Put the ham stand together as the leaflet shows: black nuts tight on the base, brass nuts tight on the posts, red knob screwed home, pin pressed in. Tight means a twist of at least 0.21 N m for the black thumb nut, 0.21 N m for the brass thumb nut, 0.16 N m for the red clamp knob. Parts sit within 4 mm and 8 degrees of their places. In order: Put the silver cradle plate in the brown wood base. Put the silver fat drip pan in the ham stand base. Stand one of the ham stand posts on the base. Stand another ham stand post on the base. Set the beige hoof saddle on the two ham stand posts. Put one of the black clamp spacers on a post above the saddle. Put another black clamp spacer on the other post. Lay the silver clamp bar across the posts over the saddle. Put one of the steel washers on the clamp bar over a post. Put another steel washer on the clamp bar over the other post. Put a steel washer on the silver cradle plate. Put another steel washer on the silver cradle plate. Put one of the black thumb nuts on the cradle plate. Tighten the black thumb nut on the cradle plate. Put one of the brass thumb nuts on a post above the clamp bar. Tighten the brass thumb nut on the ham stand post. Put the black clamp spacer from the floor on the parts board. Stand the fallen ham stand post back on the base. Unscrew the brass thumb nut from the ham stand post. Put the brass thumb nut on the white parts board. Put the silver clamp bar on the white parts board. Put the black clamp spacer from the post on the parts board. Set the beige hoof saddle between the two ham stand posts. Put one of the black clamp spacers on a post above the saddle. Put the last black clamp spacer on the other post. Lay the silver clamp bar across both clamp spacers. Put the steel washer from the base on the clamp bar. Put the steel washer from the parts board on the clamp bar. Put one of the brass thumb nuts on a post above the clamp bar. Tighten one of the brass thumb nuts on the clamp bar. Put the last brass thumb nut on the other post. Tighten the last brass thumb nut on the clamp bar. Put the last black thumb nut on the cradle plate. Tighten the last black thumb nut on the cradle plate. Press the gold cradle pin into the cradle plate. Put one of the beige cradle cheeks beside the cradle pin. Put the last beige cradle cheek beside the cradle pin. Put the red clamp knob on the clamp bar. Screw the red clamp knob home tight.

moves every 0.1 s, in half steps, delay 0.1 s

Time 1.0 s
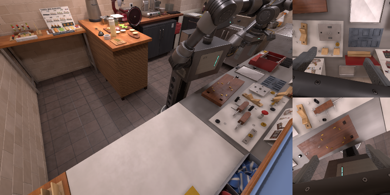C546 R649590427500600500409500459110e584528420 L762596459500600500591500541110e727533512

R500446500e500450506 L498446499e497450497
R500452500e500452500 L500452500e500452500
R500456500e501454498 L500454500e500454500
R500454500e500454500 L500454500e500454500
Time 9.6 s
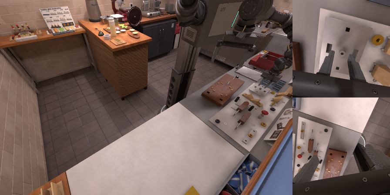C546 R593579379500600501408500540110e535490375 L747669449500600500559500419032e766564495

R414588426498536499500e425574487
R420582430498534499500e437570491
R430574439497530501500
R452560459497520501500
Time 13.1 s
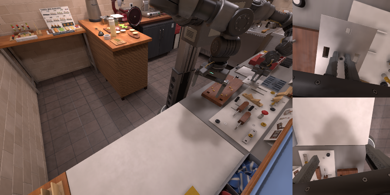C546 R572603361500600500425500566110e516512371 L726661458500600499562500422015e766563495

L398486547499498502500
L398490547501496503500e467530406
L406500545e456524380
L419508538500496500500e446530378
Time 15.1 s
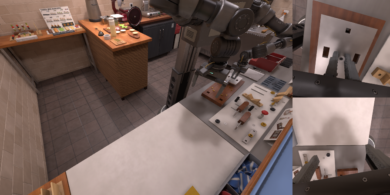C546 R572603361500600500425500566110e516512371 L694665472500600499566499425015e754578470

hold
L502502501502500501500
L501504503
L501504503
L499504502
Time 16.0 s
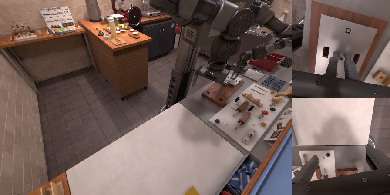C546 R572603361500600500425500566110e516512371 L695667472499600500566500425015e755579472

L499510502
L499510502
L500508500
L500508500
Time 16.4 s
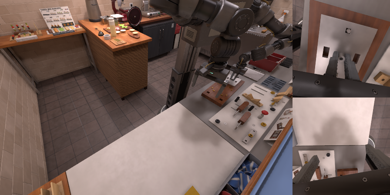C546 R572603361500600500425500566110e516512371 L695669473499600500566500425015e755580474

L500506500
L500506500
L500506500
hold
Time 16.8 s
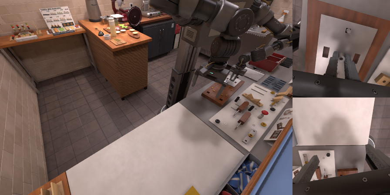C546 R572603361500600500425500566110e516512371 L695671472499600500566500425015e755581475

L500498500500500500500
hold
hold
hold
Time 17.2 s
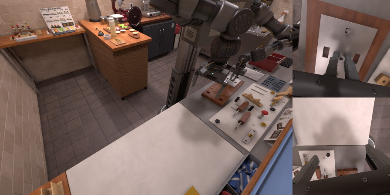C546 R572603361500600500425500566110e516512371 L695671472500600500566500425015e755581475

hold
hold
L499500502500500500515
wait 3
L500498500
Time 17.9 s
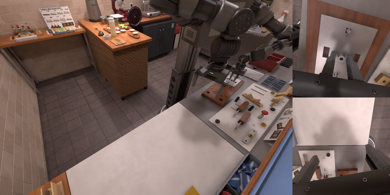C546 R572603361500600500425500566110e516512371 L695671473500600500566500425030e755581475

L500488500
L500472500
L500452500
L500438500
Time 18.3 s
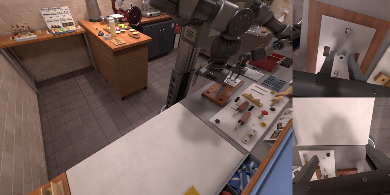C546 R572603361500600500425500566110e516512371 L695669473499600499566500425030e755580474

L501440498e492454440
L497456501e484430413
L500474500e479426414
Le486448445
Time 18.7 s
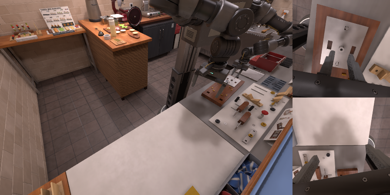C546 R572603361500600500425500566110e516512371 L694658473499600499566500425030e754571463

hold
hold
hold
hold
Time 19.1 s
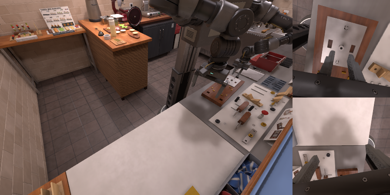C546 R572603361500600500425500566110e516512371 L695657472500600499566500424030e752565456

B500500496
B500500488
B500500479
B500500471
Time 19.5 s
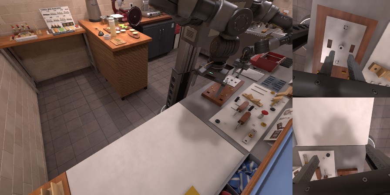C546 R570603361500600500426500567110e515512372 L694657472499600499565500424030e751565454

R497500501 B500500463
R497500501 B500500456
R497500501 B500500449
R497500501 B500500443
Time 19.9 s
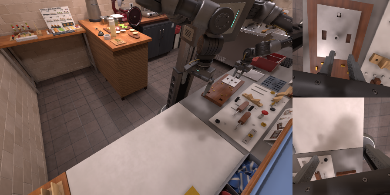C546 R557603366500600500433500574110e503512382 L692657463499600500557500418030e746565440

L499498497 B500500437
R497500501 B500500432
B500500426
B500500422
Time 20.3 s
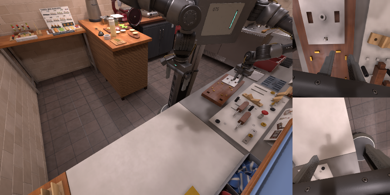C546 R535603377500600500447500585110e484512403 L684657448499600500541500409030e734564416

B500500419
R499498502 B500500415
B500500414
B500500412
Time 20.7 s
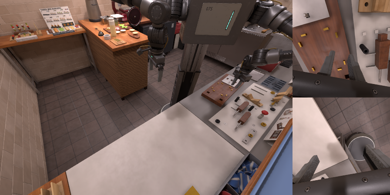C546 R509603397500600500468500595110e466512434 L672656432499600500519500402030e713564389

B500500412
B500500414
B500500416
B500500417
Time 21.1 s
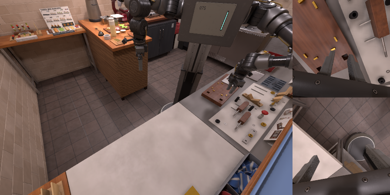C546 R488603426500600500493500600110e455512472 L653656418499600500494500400030e682564366

B500500420
B500500423
B500500427
B500500433
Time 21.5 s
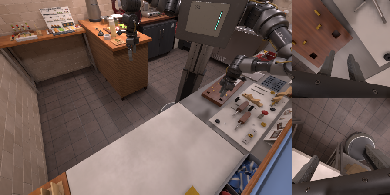C546 R475603456500600500516500599110e454512509 L634656409499600500470500404030e650564352

B500500438
B500500443
R501500498 B500500451
R501500498 B500500459
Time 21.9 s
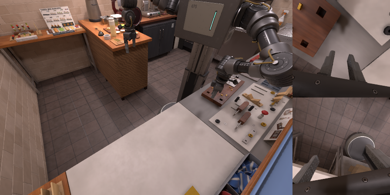C546 R470603481500600500534500594110e459512537 L618656406499600500453500412030e623564347

L503500499 B500500466
B500500473
B500500481
R502500496 B500500489
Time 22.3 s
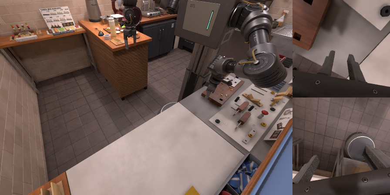C546 R469603495500600500544500590110e465512552 L609656405499600500444500417030e608564346

L502502501 B497500496
B489500500
B476500501
B462500501
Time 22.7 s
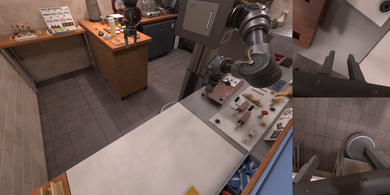C546 R470604498500600500546500589110e467512555 L608657406500600501443500418030e606565347

B450500500
B442500500
B437500500
B436500500
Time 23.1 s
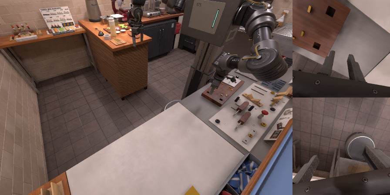C546 R486603510500600500546500589110e482512567 L624657418500600500443500418030e622565359

L497500497 B437500500
B442500500
B451500500
L500500500 B462500500
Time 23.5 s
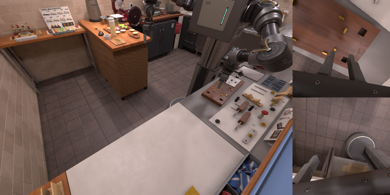C546 R506603526500600500546500589110e502512583 L644657434499600500443500418030e642565375

B475500500
B489500501
R490504492 B498500510
B501500527
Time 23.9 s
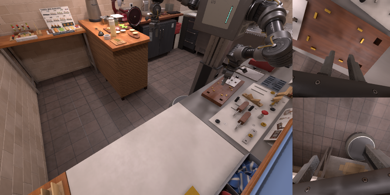C546 R516603534500600500546501589110e511512590 L654656442499600500443499418030e651565382

R498500495 Le491492501 B501500546
R506496496 L507500499 B500500557
B500500561
B500500556
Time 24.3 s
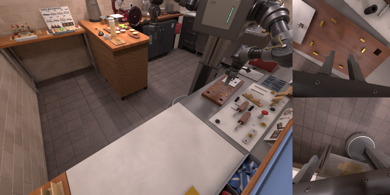C546 R515603517500600500535500594110e505512573 L663657442500600500452500412030e666564382

B500500544
B500500525
hold
R497502507 L495498502e506506502
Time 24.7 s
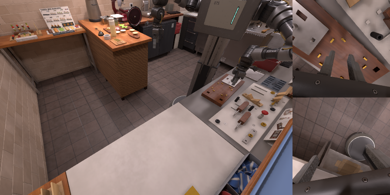C546 R519603499500600500523500597110e501512553 L675657443499600500464500407030e686564385

R500500506 Le506506502
L502500501
hold
hold
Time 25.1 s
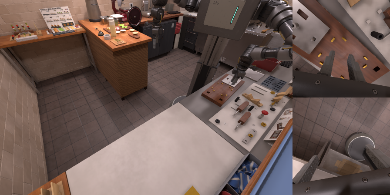C546 R518603500500600500523500597110e501512554 L674656444499600500464500407030e687565385

hold
hold
hold
hold
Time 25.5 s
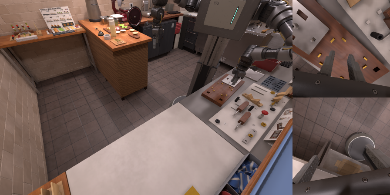C546 R518603500500600500523500597110e501512554 L675657444499600500464500407030e687565385

hold
L514496493500506500500e492466492
L531492482500514500500e519444486
L558490465500528500500e603440486
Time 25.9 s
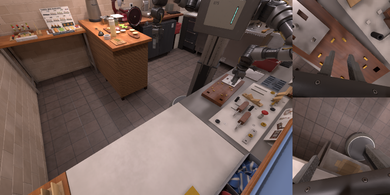C546 R518603500500600500523500597110e501512554 L675656444499600500463500407030e686563385

L580492457500538500500
L602494451500546500500
L611496451500550500500
L613498451500554500500
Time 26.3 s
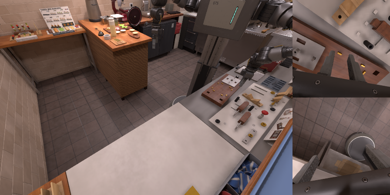C546 R518603500500600500523500597110e501512554 L689655436500600500443500418030e716554385

L610498452499556502500e728472635
L614498454500558500500
L625496454500558500500e655470648
L631496455498560499500e613460635
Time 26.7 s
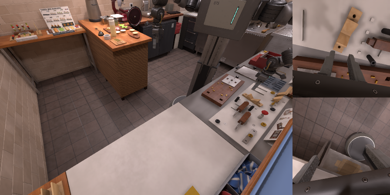C546 R518603500500600500523500597110e501512554 L711654426500600501417500444030e760548409

L638498455498562499500
L636500459498562499500
L633500462500562500500
L632498468498562499500e533474572
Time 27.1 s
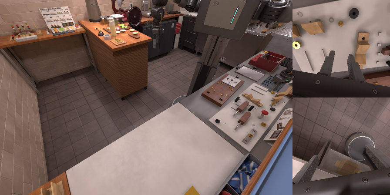C546 R519603500500600500523500597110e501512554 L737654418500600501402500480030e778540433

L633498472497562501500e526478563
L635500478498562499500e518478546
L638504479500562500500e509482525
L635514482500560500500
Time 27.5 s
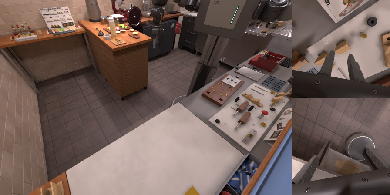C546 R518603500500600500523500597110e501511554 L763654413500600500402500521030e783535445

L633526486500558500500
L630540489498558499500
L626554493498556499500e484542455
L609544488497544497500e475536440
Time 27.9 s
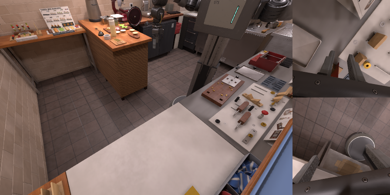C546 R518603500500600500523500597110e501512554 L789659410499600500418499557030e782535442

Re502500501 L571524484496526494500e464516429
Re501498498 L529512492499512497500e457502422
L503516510502506501500e466514436
L499518513501504503500e474520459
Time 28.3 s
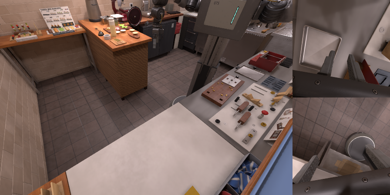C546 R519603500500600500523500597110e501512554 L805665408501600499432502574030e776540429

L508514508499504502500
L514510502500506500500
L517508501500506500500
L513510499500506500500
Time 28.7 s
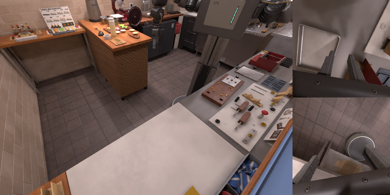C546 R518603500500600500523500597110e501512554 L806667409500600500435500576030e772544423

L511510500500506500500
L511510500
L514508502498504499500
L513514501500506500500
